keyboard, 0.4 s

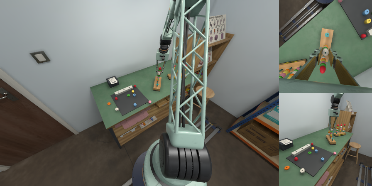R 226 604 902, 0 100 0, -98 0 22, 29. Camera 785, 0 72 69, 100 0 0

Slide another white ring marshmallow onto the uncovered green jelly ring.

> f13 w1 z17
